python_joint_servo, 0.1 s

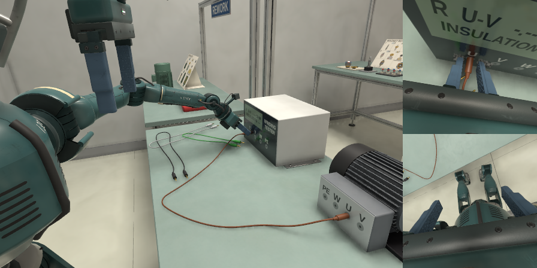R joints 148 13 -96 90 -33 98 -103, 289 5 392, 0 0 -100, 0 -100 0, 110. L joints 96 69 -117 57 -72 29 -6, 595 636 61, 69 15 -71, 21 -98 0, 26. Torso joints 358. Base. Camera 403 -368 469, 0 93 -38, 100 -3 -6
right.servo_j([2.586, 0.230, -1.681, 1.565, -0.583, 1.710, -1.791])
right.gripper.move(0.110)
left.servo_j([1.682, 1.211, -2.041, 0.996, -1.258, 0.504, -0.102])
left.gripper.move(0.026)
torso.move(0.358)
base.move(0.000, 0.000, 0.000)

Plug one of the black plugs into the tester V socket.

left.servo_j([1.736, 1.275, -2.046, 1.082, -1.307, 0.532, -0.093])
